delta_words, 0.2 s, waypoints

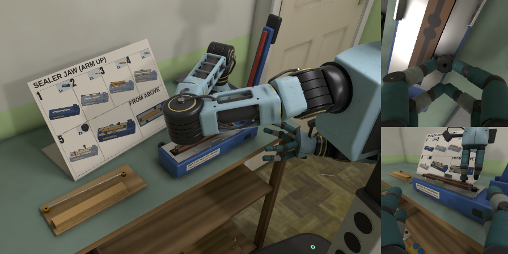R 260 665 803, -98 2 18, 18 -1 98, 112, tips 19 -66 131, 19 66 131, -19 66 131, -19 -66 131. L 104 672 917, 0 100 0, -88 0 47, 18, tips 18 17 130, 19 -17 130, -19 -6 127, -19 6 127. Base. Camera 757, 2 62 79, 100 -4 0

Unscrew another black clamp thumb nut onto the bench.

R right 0 tipaway 0t500500500i500500500m500500500r500500500 L left 7 away 2 ccw 21 close 15t500485494i500524489m500511494r500489494 B500500500
